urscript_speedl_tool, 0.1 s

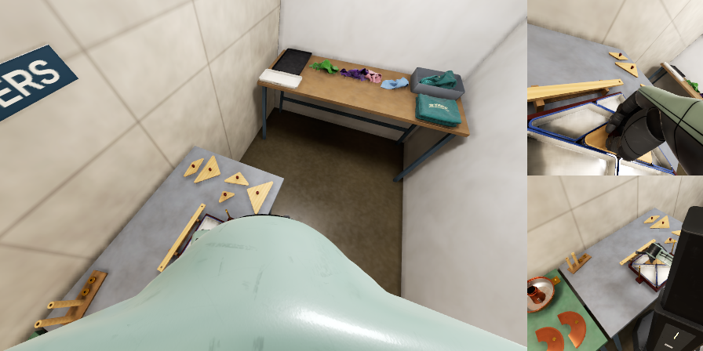R -276 875 164, 0 100 0, -13 0 99, 6, tips 19 43 148, 30 65 150, 7 70 149, -13 52 67. Base. Camera 1766, 0 84 54, 100 0 0

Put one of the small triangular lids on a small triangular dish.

speedl(in_tool([-0.009, -0.001, -0.009, 0.00, 0.00, 0.00]), a=5)
rq_move(255)
set_thumb([0.000, 0.000, 0.000])
set_index([0.000, 0.000, 0.000])
set_middle([0.000, 0.000, 0.000])
set_ring([0.000, 0.000, 0.000])
set_base([0.000, 0.000, 0.00])
